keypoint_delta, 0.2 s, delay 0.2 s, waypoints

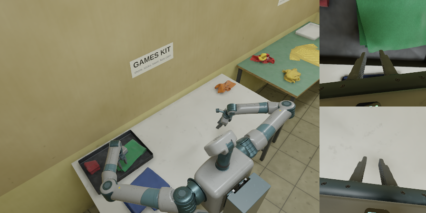R 384 1455 1257, -22 94 27, 38 -17 91, 38. L -368 1544 975, 4 100 4, 63 -5 77, 42. Base. Camera 1625, -4 70 72, 100 6 0

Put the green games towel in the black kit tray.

R500500500500500500500500500 L503548493501499499500499500 B500500500
